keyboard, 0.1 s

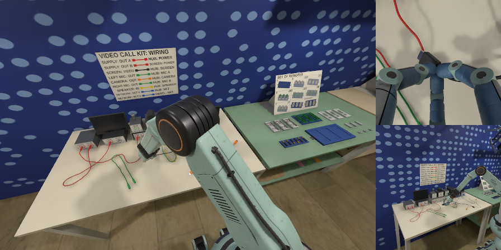R -254 663 431, -33 84 42, 74 51 -43, 1, tips 0 -12 146, 7 1 142, -7 2 142. Base. Head -14 44. Camera 731, 0 69 72, 100 0 0

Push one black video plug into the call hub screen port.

> a10 f2 w15 i1 e7 j2 x1
